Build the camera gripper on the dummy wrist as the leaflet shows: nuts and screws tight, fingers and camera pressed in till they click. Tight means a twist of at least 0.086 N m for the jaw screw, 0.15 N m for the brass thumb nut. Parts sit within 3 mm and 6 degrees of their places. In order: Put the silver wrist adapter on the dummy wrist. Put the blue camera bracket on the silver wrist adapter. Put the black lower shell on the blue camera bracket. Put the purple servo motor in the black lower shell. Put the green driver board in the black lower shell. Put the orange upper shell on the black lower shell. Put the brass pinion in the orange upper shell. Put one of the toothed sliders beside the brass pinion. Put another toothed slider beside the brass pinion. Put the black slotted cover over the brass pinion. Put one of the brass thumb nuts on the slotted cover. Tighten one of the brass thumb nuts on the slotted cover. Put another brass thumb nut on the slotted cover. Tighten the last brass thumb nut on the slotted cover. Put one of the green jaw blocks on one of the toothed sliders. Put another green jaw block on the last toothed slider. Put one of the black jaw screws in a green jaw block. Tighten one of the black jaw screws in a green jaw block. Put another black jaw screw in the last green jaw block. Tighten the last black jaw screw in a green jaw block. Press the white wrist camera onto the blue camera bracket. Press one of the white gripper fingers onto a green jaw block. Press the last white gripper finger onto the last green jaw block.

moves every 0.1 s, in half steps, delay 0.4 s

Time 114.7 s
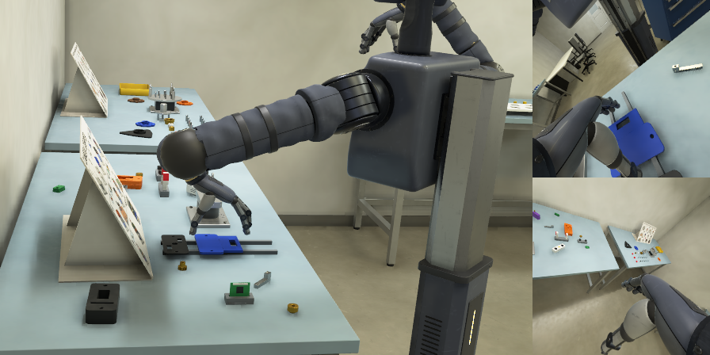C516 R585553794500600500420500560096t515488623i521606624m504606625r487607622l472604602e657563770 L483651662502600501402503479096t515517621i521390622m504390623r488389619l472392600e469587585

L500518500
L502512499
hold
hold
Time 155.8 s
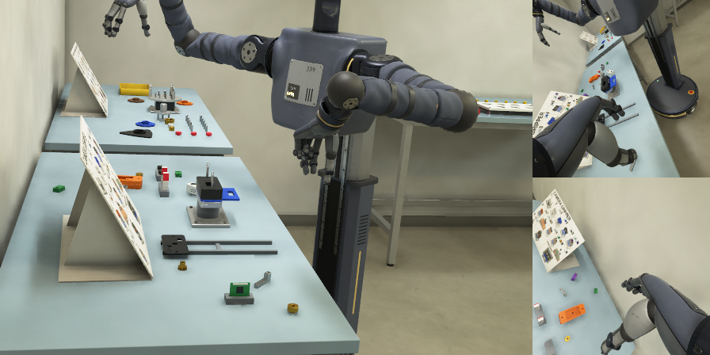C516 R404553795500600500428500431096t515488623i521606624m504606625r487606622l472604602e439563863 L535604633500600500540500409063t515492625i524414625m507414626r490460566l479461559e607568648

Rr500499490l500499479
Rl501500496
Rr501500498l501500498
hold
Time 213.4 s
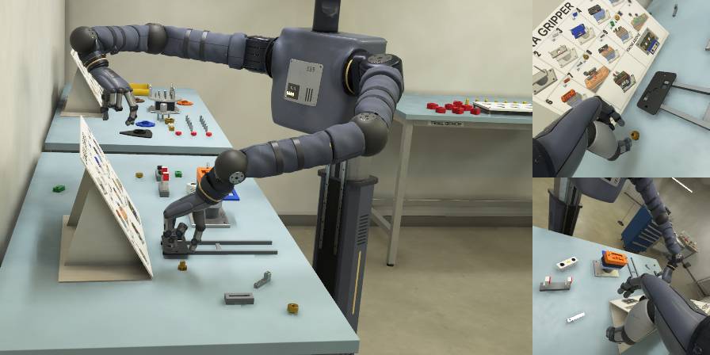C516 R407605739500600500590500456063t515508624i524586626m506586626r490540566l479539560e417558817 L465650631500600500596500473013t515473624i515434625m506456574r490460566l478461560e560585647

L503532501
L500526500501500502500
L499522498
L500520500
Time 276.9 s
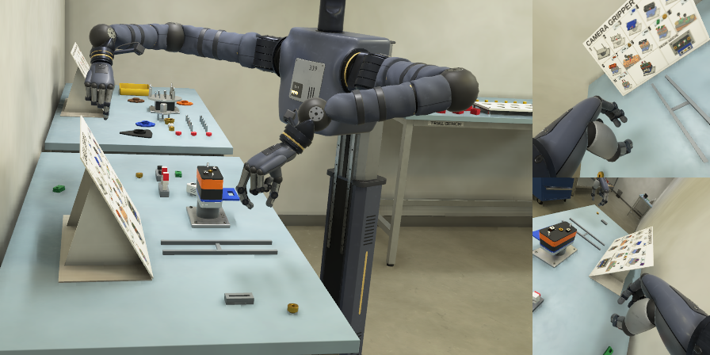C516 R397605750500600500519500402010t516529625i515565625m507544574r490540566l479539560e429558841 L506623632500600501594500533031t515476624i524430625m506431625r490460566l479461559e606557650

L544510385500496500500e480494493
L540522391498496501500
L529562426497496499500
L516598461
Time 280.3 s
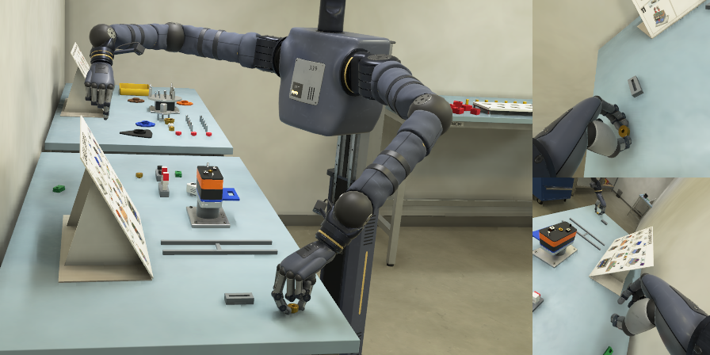C516 R397605750500600500519500402010t516529625i515565625m507544574r490540566l479539560e429558841 L525660587500600500591500541017t515470625i524439626m506438626r490460566l479461559e593572646

Lr500500497
Li499504499r500500497l501500498
Lm500505498l500500498
Lt501492498r500500497l500500498
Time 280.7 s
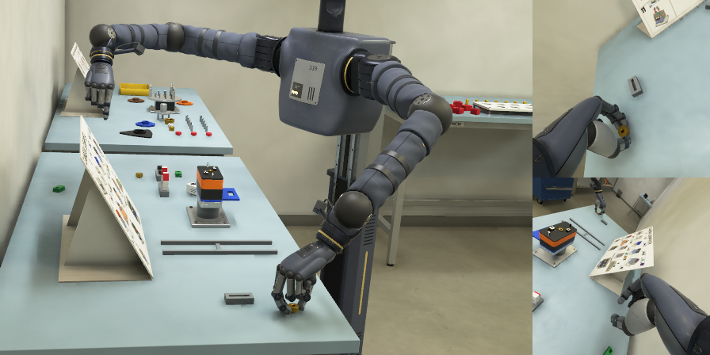C516 R397605750500600500519500402010t516529625i515565625m507544574r490540566l479539560e429558841 L525660587500600500591500541015t515469624i524439625m506438625r490460564l479461558e593572646

L500498500t501491498r500500497l500500498
L500486500l500499498
L501470502r500499498l500499498
L499450507i499505499
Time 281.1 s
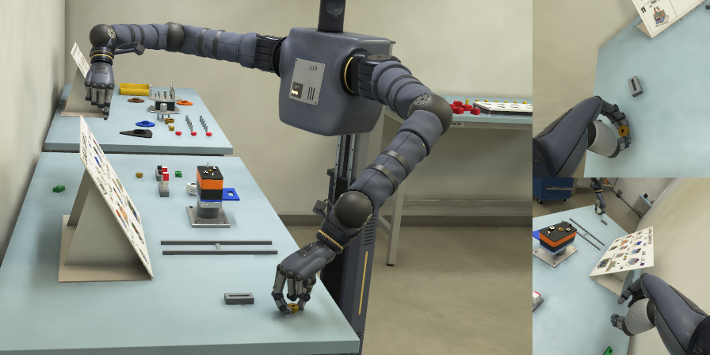C516 R397605750500600500519500402010t516529625i515565625m507544574r490540566l479539560e429558841 L525660587500600500591500541015t515468624i524439625m506438625r490460561l479461555e593572646

L494436518500496500500t501490497m499505498l500499499
L481440543500490500500r499499499l500499499
Re499500498 L472452566500484500500m500506498e527450508
L467464580502480499500t501489497r499499499l500499499e524458509
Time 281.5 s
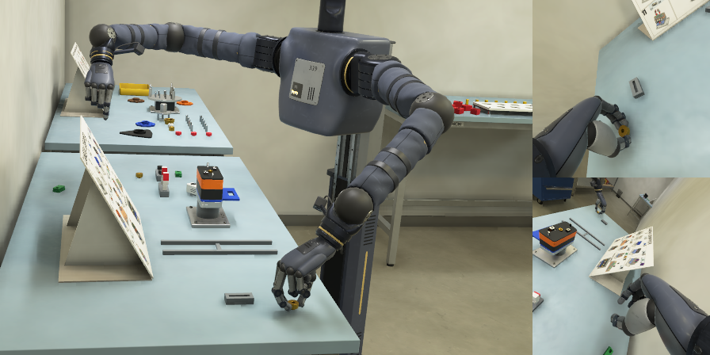C516 R397605750500600500519500402010t516529625i515565625m507544574r490540566l479539560e429558841 L525657587500600500591500541015t515468624i524439625m507438625r491460558l479460553e594570646

L466474584502480499500i499506498r500499499e523484508
L468482583502480499500r500498499e522510506
L464480589500476500500e514514503
L458478601500474500500
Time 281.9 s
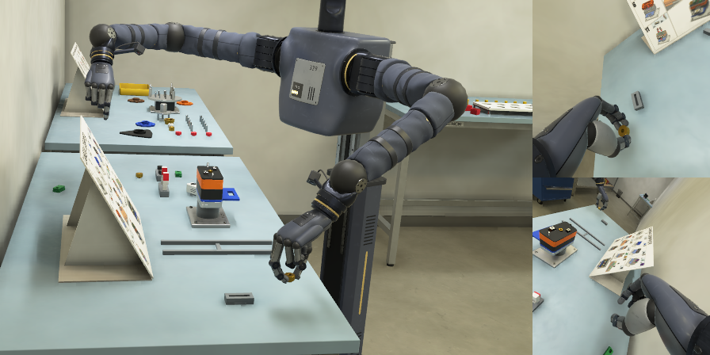C516 R397604750500600500519500402010t516529625i515565625m507544574r490540566l479539560e429558841 L522645596500600500588500547015t516468624i524439626m506438625r490459557l478459551e601561648

L454474611500472500500
L451474614500470500500
L451476614501470502500
L453478614503472501500e417486483
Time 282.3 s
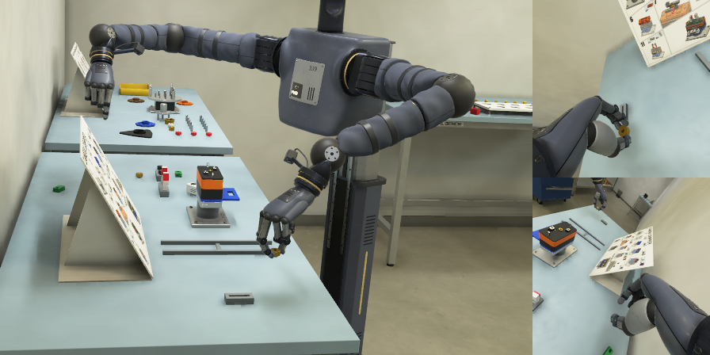C516 R397604750500600500519500402010t516529625i515565625m507544574r490540566l479539560e429559841 L514640614501600500580499560014t516468624i524439625m507438625r490457556l478458551e605561649

L453476614502472499500
L452476612499472498500
L453478614502472499500e368488502
L454476616502472499500
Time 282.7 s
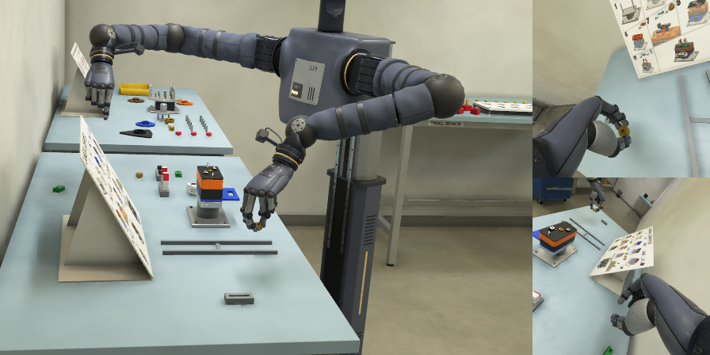C516 R397605750500600500519500402010t516529625i515565625m507544574r490540566l479539560e429559841 L503635638500600500566500575014t516468624i524439625m507438625r490457556l478458551e596561646

L454474616502472499500e353482528
L454476616500472500500e351482542
L453476614499472498500e353490559
L453478614501472497500e366492568
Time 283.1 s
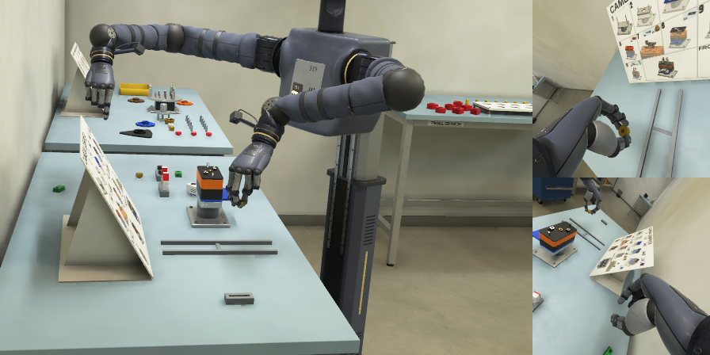C516 R397605750500600500519500402010t516529625i515565625m507544574r490540566l479539560e429559841 L493630662500600500549500587014t516468624i524439625m507438625r490457556l478458551e572558644

L457478608502474499500e380468582
L462480595500476500500e400450586
L476492565500484500500e435470562
L487508532502492499500e470498530
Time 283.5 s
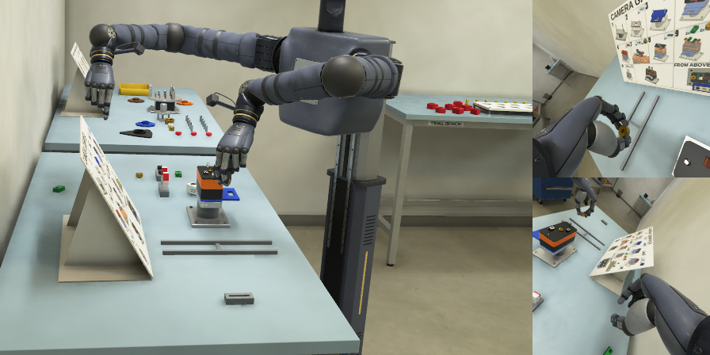C516 R397605750500600500519500402010t516529625i515565625m507544574r490540566l479539560e429559841 L483625686500600500530500595014t516468624i524439625m507438625r490457556l478458551e541555652

L497512508
L501508497
L501502497
hold
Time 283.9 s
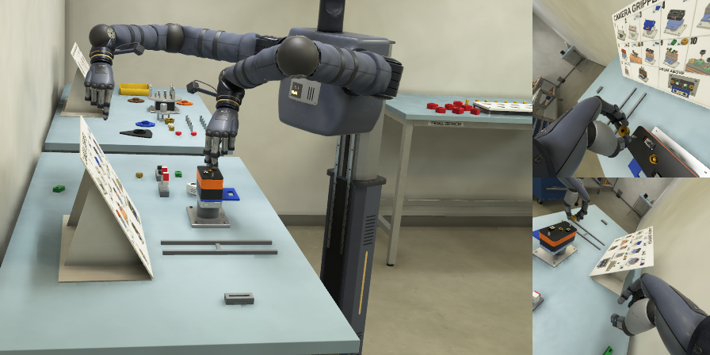C516 R396605750500600500519500402010t516529625i515565625m507544574r490540566l479539560e429559841 L474621706500600500514500599014t516468624i524439625m507438625r490457556l478458551e519548668

Li499504499m499507497
hold
hold
hold
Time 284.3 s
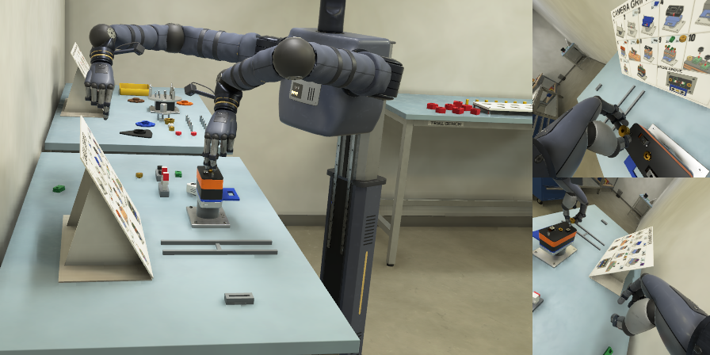C516 R397605750500600500519500402010t516529625i515565625m507544574r490540566l479539560e429559841 L474623707500600501512499599014t516468624i524439625m507438625r490457556l478458551e518549669

hold
hold
hold
hold
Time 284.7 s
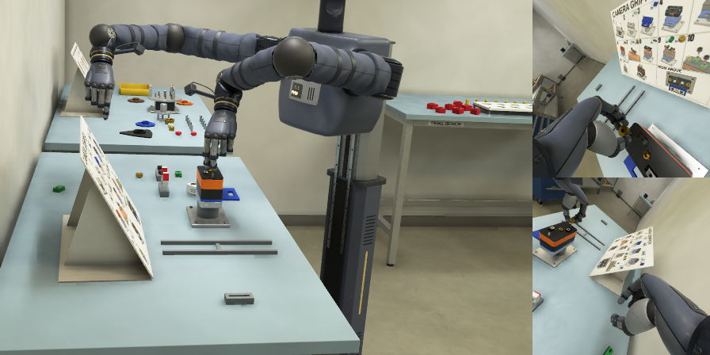C516 R397605750500600500519500402010t516529625i515565625m507544574r490540566l479539560e429559841 L474623707500600501513499599014t516468624i524439626m506438625r490457556l478458551e518549669

L500502500497500499500
L501504502497500497500
L501506502498500496500t499490497
L500506500
L500506500
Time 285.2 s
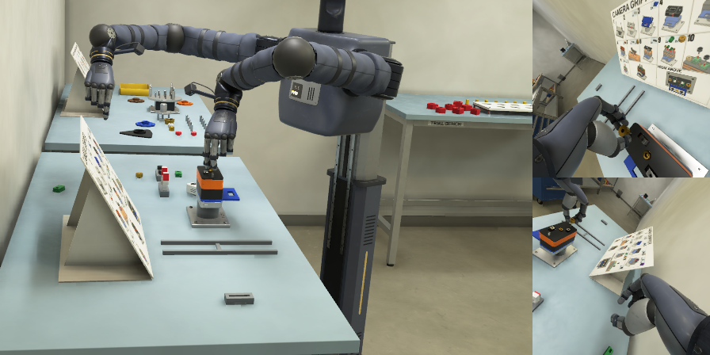C516 R397605750500600500519500402010t516529625i515565625m507544574r490540566l479539560e429559841 L474623707500600501513499599014t516468624i524439626m506438625r490457556l478458551e518549669

L502506499
L502506499
L500506500
hold
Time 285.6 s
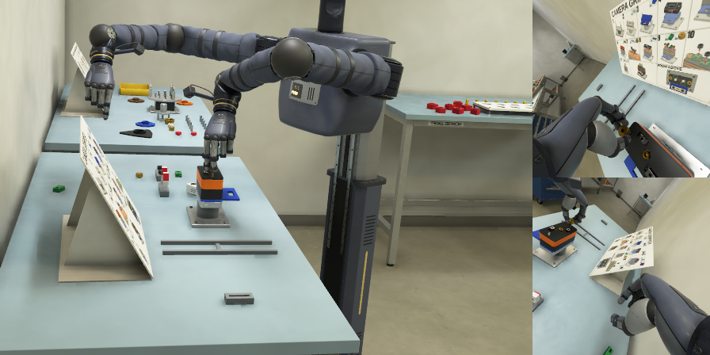C516 R397605750500600500519500402010t516529625i515565625m507544574r490540566l479539560e429559841 L474624707502600499513500599014t515468624i524439626m506438625r490457556l478458551e517550670

hold
hold
hold
hold
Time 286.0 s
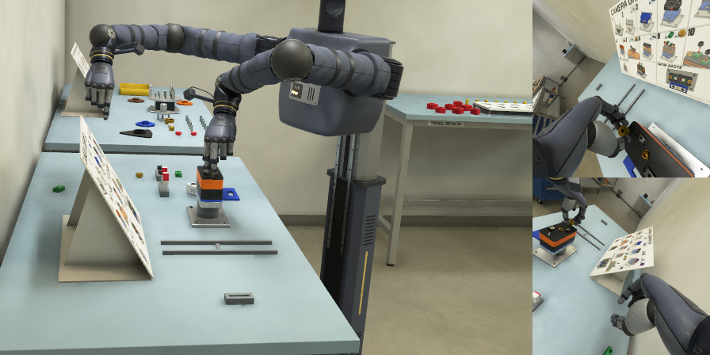C516 R397605750500600500519500402010t516529625i515565625m507544574r490540566l479539560e429559841 L474626707502600499513500599014t515468624i524439625m506438625r490457556l478458551e517551670

L500502500
L500504500
L503506501
L503506501500502500500
L500502500500510500500
L500500500500520500500
L503500501500540500500
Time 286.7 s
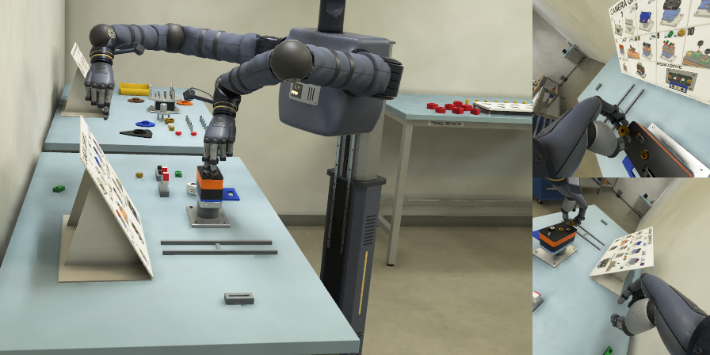C516 R397605750500600500519500402010t516529625i515565625m507544574r490540566l479539560e429559841 L474626707502600499513500599014t515468624i524439625m506438625r490457556l478458551e517551670

L502500499500560500500
L502500499500584500500e549472462
L503500497500602500500
L503500497500610500500e585476444
